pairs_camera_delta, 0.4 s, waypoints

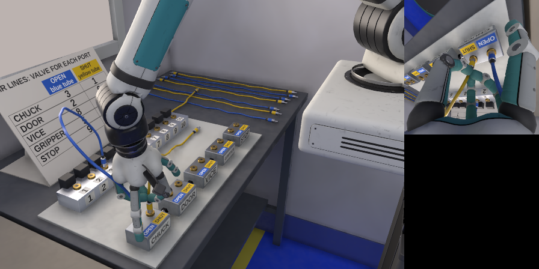R -120 140 784, 9 76 64, -93 -16 32, 0, tips 0 -10 133, 90 -29 145, 5 1 130, -6 6 132, -91 -29 144. Base. Camera 1442, -1 -88 -47

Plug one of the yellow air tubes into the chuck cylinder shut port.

position x=+4 y=-20 z=-1 rotation rx=-4.8 ry=-1.0 rz=+2.0 grip=+23 thumb thumb_x=+0 thumb_y=-10 thumb_z=-1 index index_x=+22 index_y=-7 index_z=-15 middle middle_x=+7 middle_y=+15 middle_z=+2 ring ring_x=-5 ring_y=+10 ring_z=+1 little little_x=-22 little_y=-8 little_z=-15 | base forward=+0 left=+0 turn_left=+0.0
